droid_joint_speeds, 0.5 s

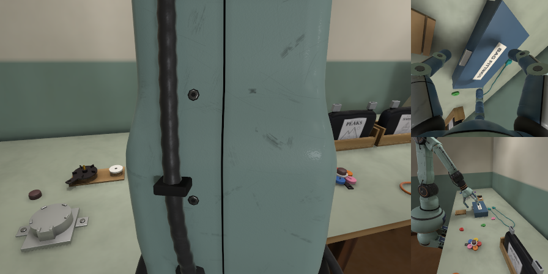R joints 29 -6 141 57 19 -76, 333 -135 82, 43 -3 -90, 90 -5 43, 113, tips 0 -64 147, 56 32 147, -56 32 146. Torso joints 155. Base. Camera -131 60 386, 84 -31 -44, -32 -95 4

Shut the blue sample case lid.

[-0.15, -0.31, -0.22, -1.26, 0.59, 1.39, 0.21, 0.000, 0.000, 0.000, 0.000, 0.000, 0.000, 0.000, 0.000, 0.000, 0.000, 0.000, 0.000, 0.000]
